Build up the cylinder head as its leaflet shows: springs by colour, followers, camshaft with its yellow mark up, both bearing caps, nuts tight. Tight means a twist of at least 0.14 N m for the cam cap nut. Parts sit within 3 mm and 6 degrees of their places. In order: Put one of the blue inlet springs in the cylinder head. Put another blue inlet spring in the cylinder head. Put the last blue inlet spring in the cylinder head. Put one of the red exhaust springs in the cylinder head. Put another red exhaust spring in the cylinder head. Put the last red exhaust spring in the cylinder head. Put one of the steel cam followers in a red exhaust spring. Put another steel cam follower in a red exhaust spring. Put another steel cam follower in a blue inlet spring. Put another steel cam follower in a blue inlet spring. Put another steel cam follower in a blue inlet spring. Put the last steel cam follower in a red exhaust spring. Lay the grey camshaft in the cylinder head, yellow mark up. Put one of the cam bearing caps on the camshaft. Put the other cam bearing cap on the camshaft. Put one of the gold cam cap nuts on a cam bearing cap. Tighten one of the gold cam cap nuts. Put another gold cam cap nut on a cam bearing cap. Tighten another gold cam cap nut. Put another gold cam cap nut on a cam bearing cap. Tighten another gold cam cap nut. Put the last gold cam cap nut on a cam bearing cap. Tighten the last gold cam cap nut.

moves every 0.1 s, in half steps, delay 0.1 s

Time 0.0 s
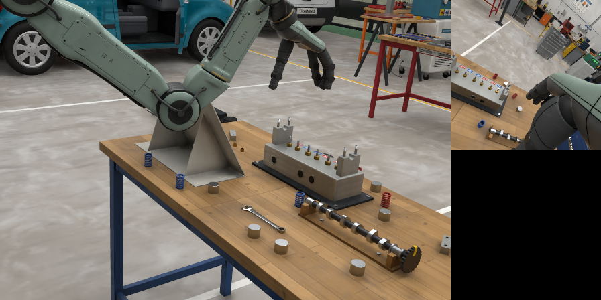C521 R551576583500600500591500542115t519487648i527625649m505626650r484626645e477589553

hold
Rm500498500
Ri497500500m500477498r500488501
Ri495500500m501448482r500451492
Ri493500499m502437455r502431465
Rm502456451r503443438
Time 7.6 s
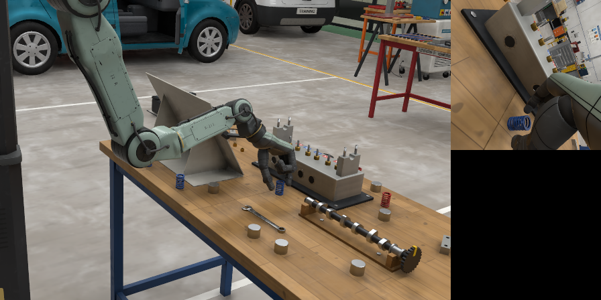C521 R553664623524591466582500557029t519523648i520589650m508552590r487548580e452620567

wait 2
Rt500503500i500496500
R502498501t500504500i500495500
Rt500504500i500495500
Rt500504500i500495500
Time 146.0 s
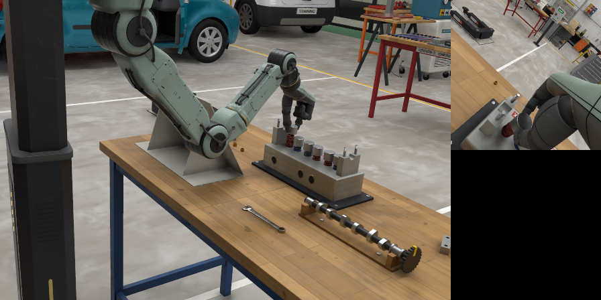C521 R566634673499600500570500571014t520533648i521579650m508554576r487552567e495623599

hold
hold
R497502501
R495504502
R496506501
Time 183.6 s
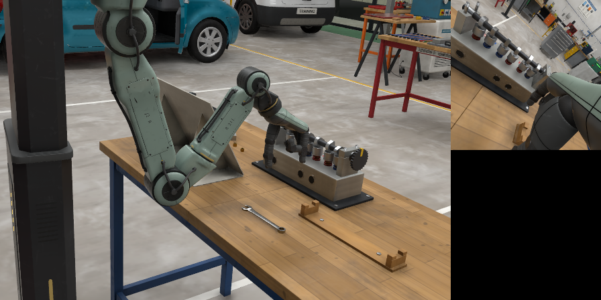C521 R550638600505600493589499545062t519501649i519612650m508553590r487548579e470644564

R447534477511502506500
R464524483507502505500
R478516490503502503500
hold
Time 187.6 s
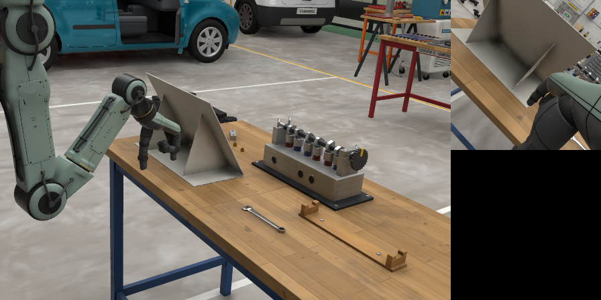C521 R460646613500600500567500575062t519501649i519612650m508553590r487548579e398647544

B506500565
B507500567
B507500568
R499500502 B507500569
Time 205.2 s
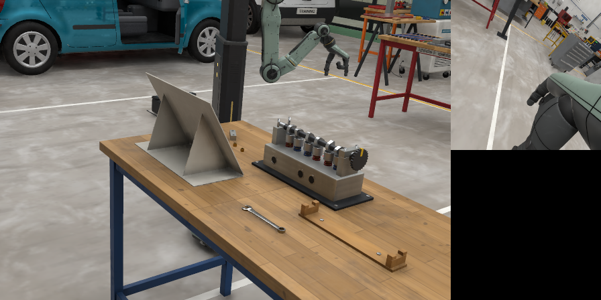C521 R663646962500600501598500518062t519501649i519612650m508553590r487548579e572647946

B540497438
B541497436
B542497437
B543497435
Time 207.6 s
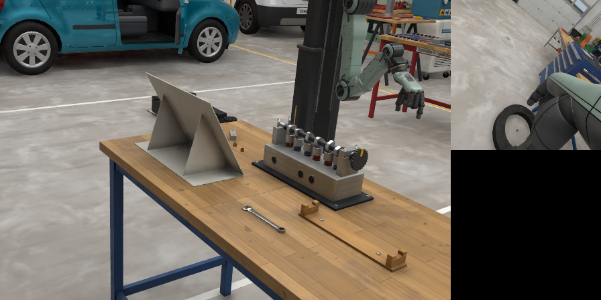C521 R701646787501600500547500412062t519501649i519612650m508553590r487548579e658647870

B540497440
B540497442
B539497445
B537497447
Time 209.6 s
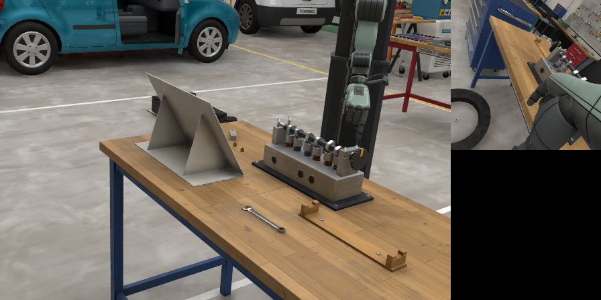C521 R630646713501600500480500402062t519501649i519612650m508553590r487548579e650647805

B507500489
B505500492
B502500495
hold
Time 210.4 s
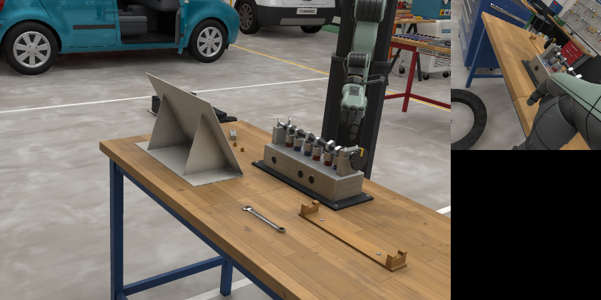C521 R626646711501600500477500403062t519501649i519612650m508553590r487548579e648647801

R500462500e500464500
R500452500e498460495
R500448500e497458490
R500454500e498458495
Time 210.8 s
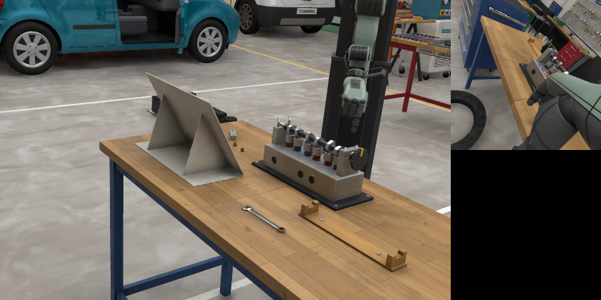C521 R626638711501600500477500403062t519501649i519612650m508553590r487548579e648640801

R500460500e500460500
R500462500e500460500
R500460500e500460500
R500460500e500460500
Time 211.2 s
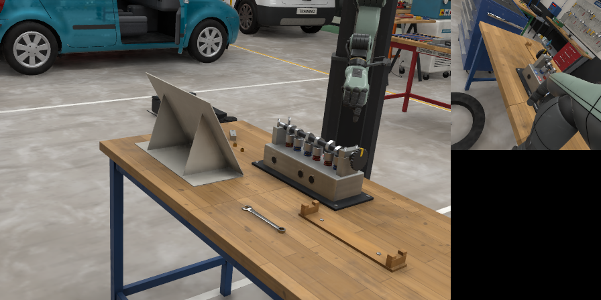C521 R626629711501600500477500403062t519501649i519612650m508553590r487548579e648631800

R500460500e500460500
R500462500e501460503
R500460500e500458500
R500460500e500460500
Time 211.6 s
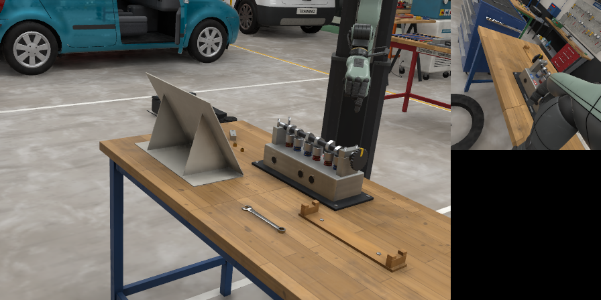C521 R626620711501600500477500403062t519501649i519612650m508553590r487548579e648622800

R500462500e501460503
R500466500e502460507
R500476500e504464512
hold
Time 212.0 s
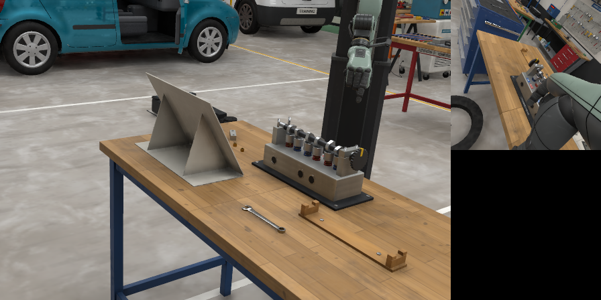C521 R626611711501600500477500403062t519501649i519612650m508553590r487548579e648613800

hold
hold
hold
R500498500
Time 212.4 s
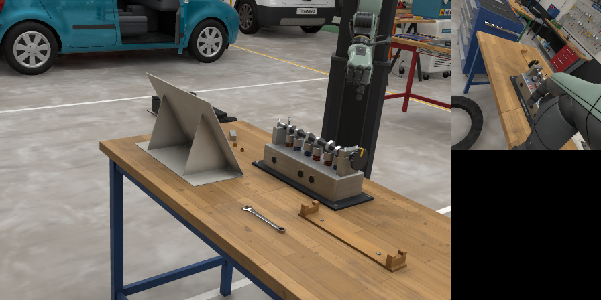C521 R626610711501600500477500403062t519501649i519612650m508553590r487548579e648611802

R499498502t500499500i500501500
R487502506
R473510511500498500500
R454518516500496500500
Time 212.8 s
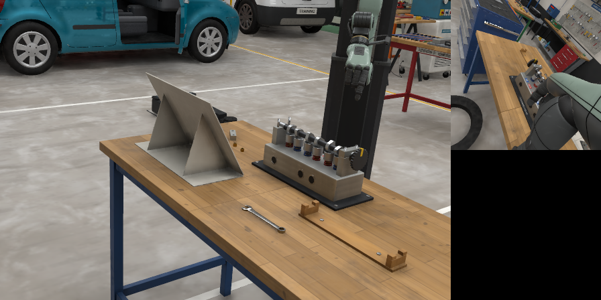C521 R624611712500600500477500403064t519500649i519613650m508553590r487548579e648611802

R440526521500494500500
R425532526500494500500
R417534530500494500500
R415534531499494502500
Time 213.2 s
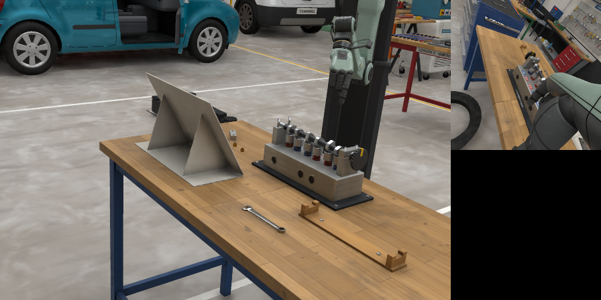C521 R610617717501600500481500402064t519500649i519613650m508553590r487548579e649611805

R415536531501494503500
R413536531501494503500
R413536531499494502500
R413534531500494500500
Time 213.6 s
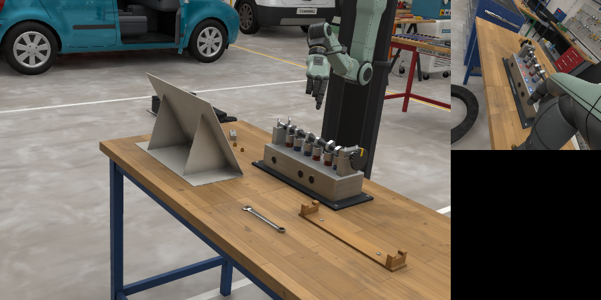C521 R591625724501600499487500401064t519500649i519613650m508553590r487548579e647611804

R411532530502494501500
R412532528501494503500
R416534527501494503500
R417536530501494503500
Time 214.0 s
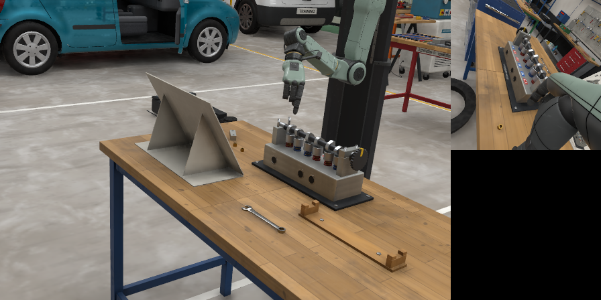C521 R571632730501600499492499400064t519500649i519613650m508553590r487548579e638610800

R414536533501494503500
R414536533502494501500
R414534533502494501500
R413532531499494502500
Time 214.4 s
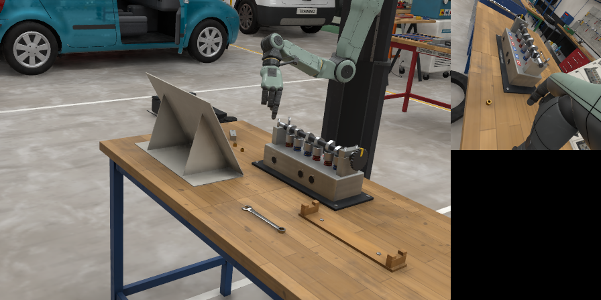C521 R552641738501600500497500400064t519500649i519613650m508553590r487548579e627608798

R412532528499494502500
R414534527501494503500
R421536525501494503500
R433536523501494503500
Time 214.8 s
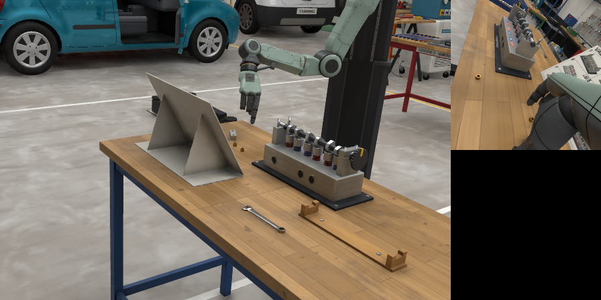C521 R533648744501600500502500400064t519500649i519613650m508553590r487548579e612603796

R449534518
R464536513499498502500
R474538508
R482544504
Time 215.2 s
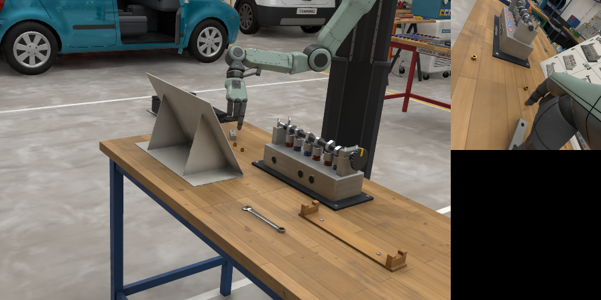C521 R523657748501600500505499400064t519500649i519613650m508553590r487548579e600598796

R489546502
R493540502
R493530502
R497516501
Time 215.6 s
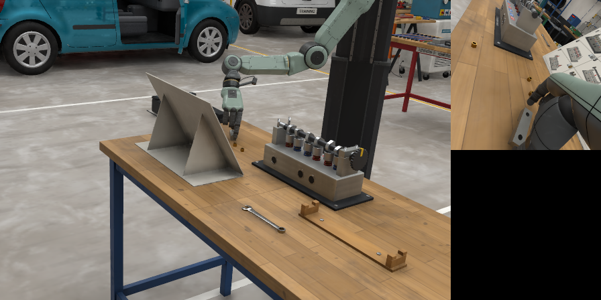C521 R520666748501600500505500400064t519500649i519613650m508553590r487548579e597596796

hold
hold
hold
R497504497i500499500
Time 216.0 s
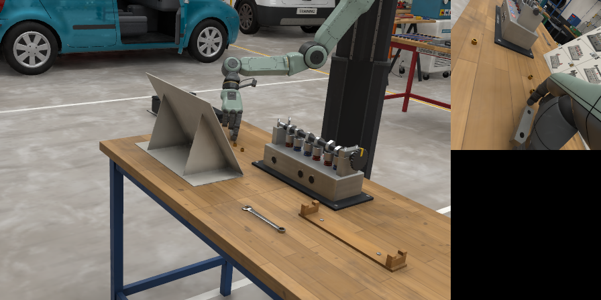C521 R520667748501600500505500400064t519500649i519613650m508553590r487548579e596595796

R492506493t500504500i500496500
R494504494i500496500
Rt500504500i500496500
Rt500504500i500496500
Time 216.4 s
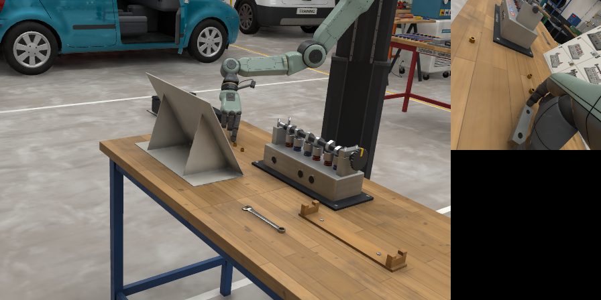C521 R518668747501600500505500400059t519503649i519609650m508553590r487548579e595594795

Rt500504500i500496500
Rt500504500i500496500
Rt500504500i500495500
Rt500504500i500495500
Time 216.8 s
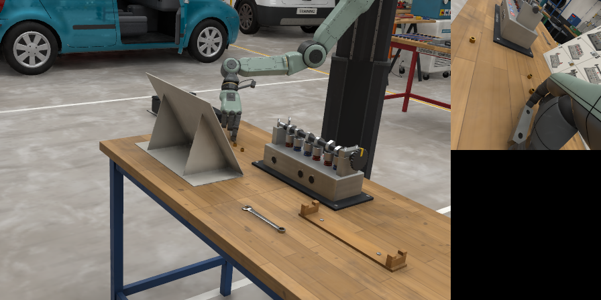C521 R519668747500600500505500400052t519508649i519604650m508553590r487548579e595594795

Rt500504500i500495500
Rt500504500i500495500
Rt500499500i500495500
R500498500t501507500i501493500m500500499r500500499
R500488500t501517499i502485499m500499496r500500497
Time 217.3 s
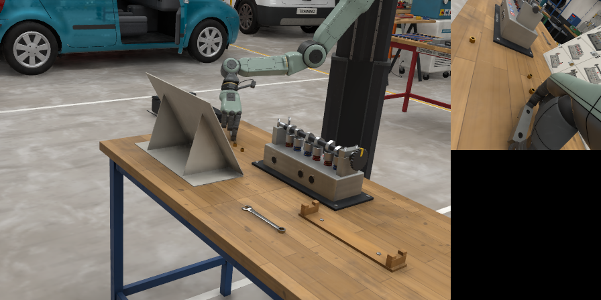C521 R519668747501600500505500400047t519510649i519598650m508553590r487548579e595594795

R499474497t501526497i502479497r500500496
R502454494t501524497i502478497m500500496
R508440488500502500500t501525497i502475496m500500496r500500497
R518436473500514500500i503475496m500500496r500500497
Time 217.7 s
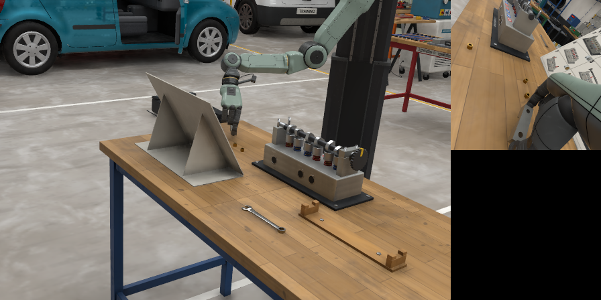C521 R519661746500600500505500400043t520513649i519598650m508552585r487548575e596595795

R528436457500524500500m500500496r500500497
R533438444500530500500m500500496r500501497
R535442438501534498500m500500496r500501497
R537446437501534498500
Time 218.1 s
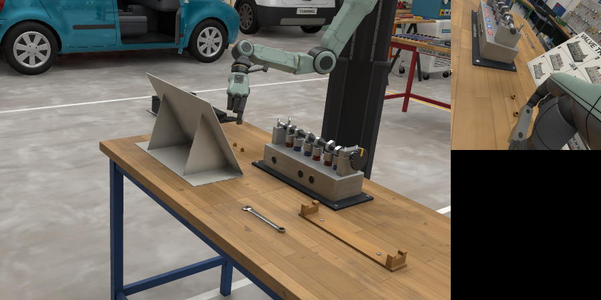C521 R525647737500600500486500401043t519513649i519597650m508552579r487549571e605600793

R539446437500532500500m500501498r500501497
R537444439498532499500
R537442439498534499500m500501498r500501498
R539442437500534500500
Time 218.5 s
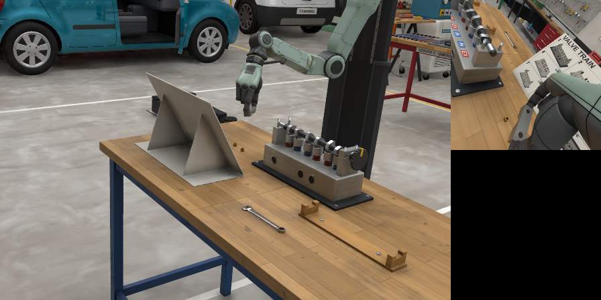C521 R533635723500600500461500408043t519513649i519597650m508553577r487550568e613603790

R539444437500532500500
R537448437500532500500
R537456437500532500500
R540464436500530500500
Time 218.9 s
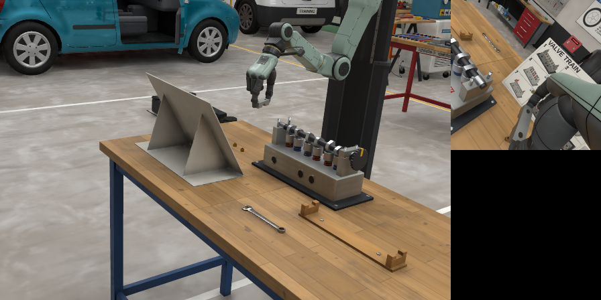C521 R541623709500600500439500421044t519513649i519597650m508553576r487551567e618603784

R541472432500526500500
R546482425500522500500
R547488421500520500500
R544496429500518500500
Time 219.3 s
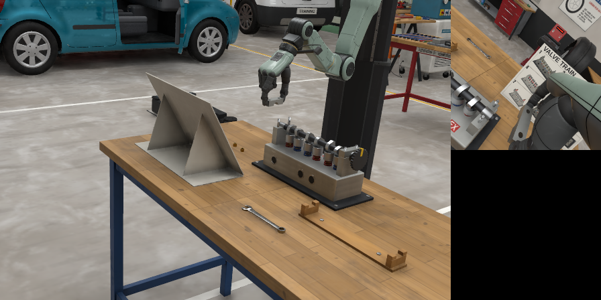C521 R551618694500600500424500434044t519513649i519597650m508553576r487551567e620601775

R535500442497514501500
R522510461498510499500
R512516479500506500500
R505520491
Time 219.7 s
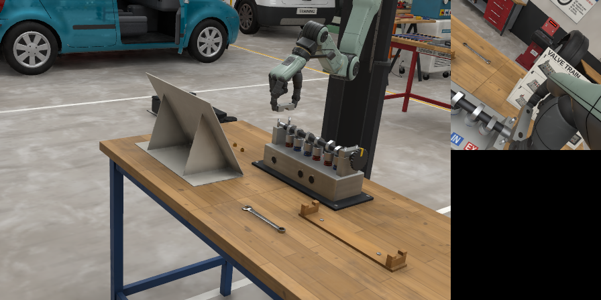C521 R557619682500600500418500443044t519513649i519597650m508553576r487551567e623599767

R503522499
R502512501
hold
hold
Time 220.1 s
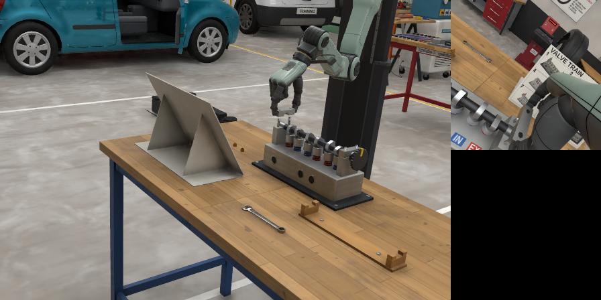C521 R558622682500600500418500443044t519513649i519597650m508553576r487551567e624600768

hold
R499504502
R499510504
R499510502
R500508500
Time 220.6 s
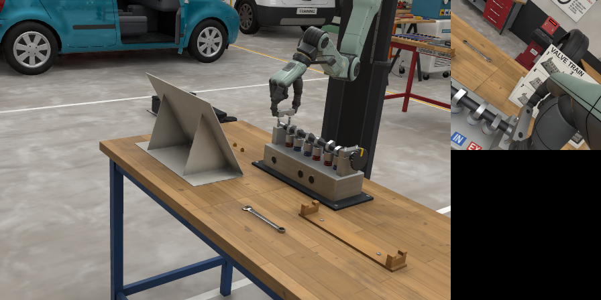C521 R558623682500600500418500443044t519513649i519597650m508553576r487551567e624600768

R500508500
R500510500
R499510502
R501512503
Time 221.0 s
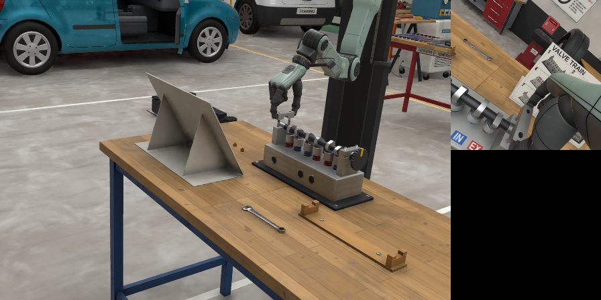C521 R558625682500600500418500443044t519512649i519597650m508553576r487551567e625600769

hold
hold
hold
R498504499
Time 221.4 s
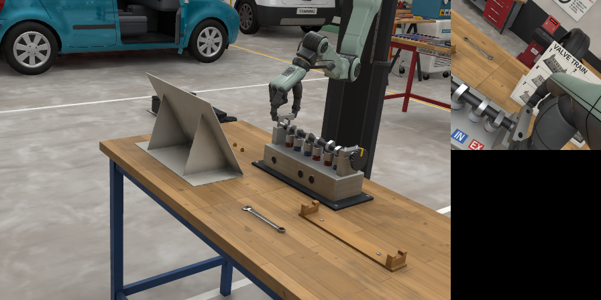C521 R558627682500600500418500443044t520512649i520597650m508553576r487551567e625601769

R498508499
R500510500
R502512501
R502514501
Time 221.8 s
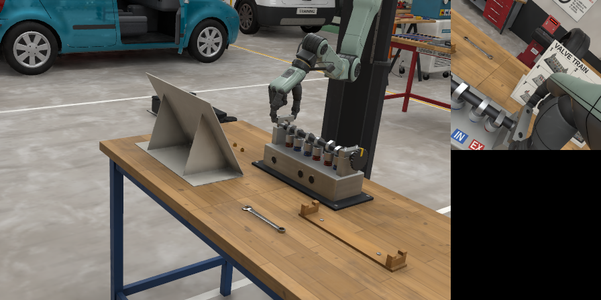C521 R558629682500600500418500443044t520512649i520597650m508553576r487551567e625601770

R500514500
R500512500
R500510500
hold
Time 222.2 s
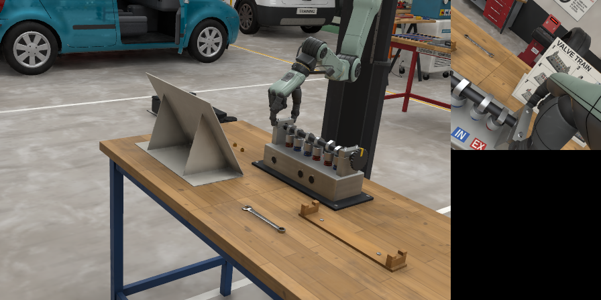C521 R558632682500600500418500443044t520512649i520597650m508553576r487551567e626601770

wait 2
Rt501513499i501488499
Rt501500500i500499500
Rt500499500i500501500
hold
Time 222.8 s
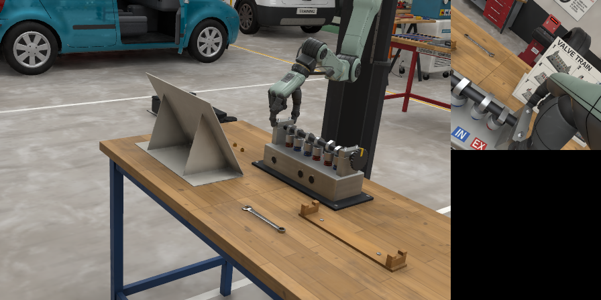C521 R558632682500600500418500443046t520511649i519598650m508553576r487551567e626602771

Rt499500500i500501500
hold
Rt500496500i500505500m500500501r500500501
Rt500492500i500509500m500499506r500498506
Rm500499507r500499506
Rt500497500m500500507r500499507
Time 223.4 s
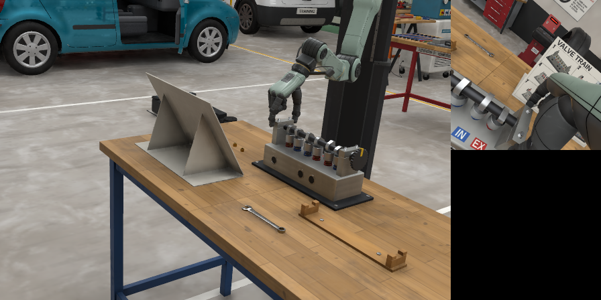C521 R558632682500600500418500443056t520504649i519606650m508553579r487549571e626602771

Rm500500507r500499506
Rt500501500m500500506r500499505
Rm500500504r500500503
hold
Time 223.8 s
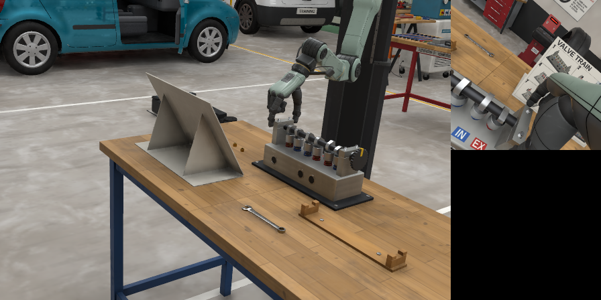C521 R558632682500600500418500443058t519503649i519608650m508552588r487548578e626602771

R500492500m500500501
R497480501
R496468505
R494460511
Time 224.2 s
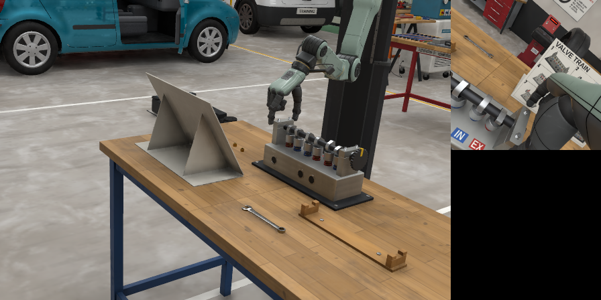C521 R557629682500600500418500443058t519503649i519608650m508552589r487549579e625601770

R490460516
R486468516
R489482513
R495494507
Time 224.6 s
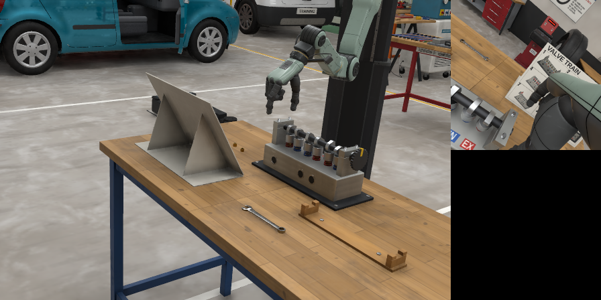C521 R555621685500600499418499443058t519503649i519608650m508552589r487549579e624601770

hold
hold
R494500504500496500500t500501500i500498500
R490500511500492500500t500505500i500495500
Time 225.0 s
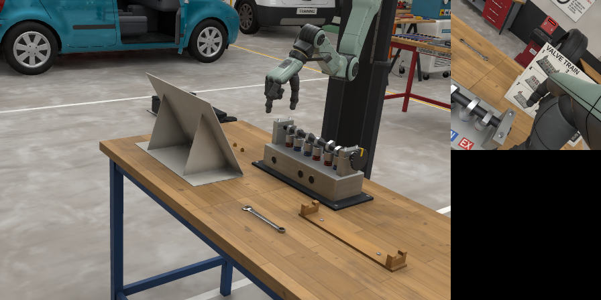C521 R555621686500600500418500442058t519503649i519608650m508552589r487549579e623601770

R483500519500484500500t500508500i500491500
R474502527500478500500t500510500i500490500
R468504531500472500500t500511500i500490500
R465510534500468500500t500510500i500490500
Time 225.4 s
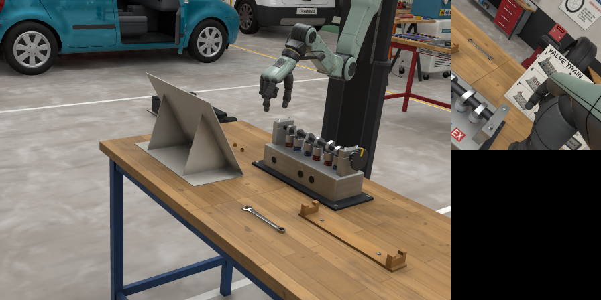C521 R550622691500600500427500432043t520513649i519598650m508552589r487549579e621601772

R465518534498468499500t500510500i500489500
R468526531498468499500t500509500i501489500
R474528525500468500500t500510500i500495500
R478526520500468500500t500503500i500496500
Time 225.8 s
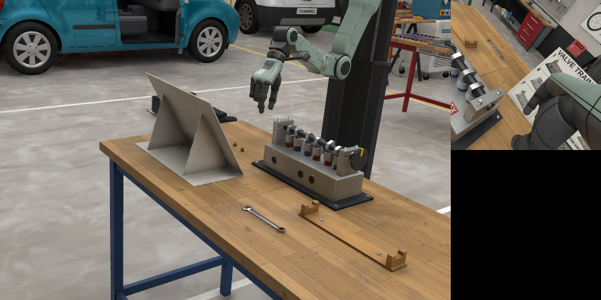C521 R543626697500600500446500416024t519525649i520584650m508552589r487549579e617601777

R481528517500468500500t500503500
R483530517500468500500t500502499i500496499
R482534515500466500500t501510498i502490498m500500498r500500498
R482538515500466500500t500500499i500501500m499500500r500500501
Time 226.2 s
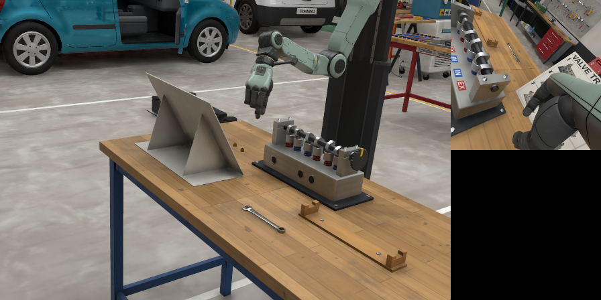C521 R539633701500600500469500405017t519530648i520581649m508552589r487549579e612600779

R480538514500468500500t500504500i500497500m500500499r500500499
R480538514501468498500t500497501i499505501m500500501r500500501
R482536515500468500500t500498501m500500501
R481536517500468500500
